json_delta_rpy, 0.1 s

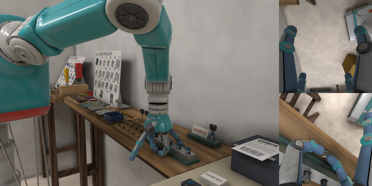R 287 -489 -5, 0 -1 -100, 40 92 -1, 12, tips 0 -12 111, 86 0 116, 0 12 111, -89 0 114. L 269 502 236, 0 0 -100, 42 -91 0, 126, tips 0 73 123, 73 0 123, 0 -73 123, -73 0 123. Base. Camera -240 -864 294, 75 64 -18, 65 -76 0

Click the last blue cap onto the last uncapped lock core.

{"right": {"position": {"x": 0.5, "y": 0.2, "z": 12.1}, "grip": 0.00, "index": {"index_x": -4.1, "index_y": 0.0, "index_z": 2.4}, "ring": {"ring_x": 1.8, "ring_y": 0.0, "ring_z": 1.3}}}
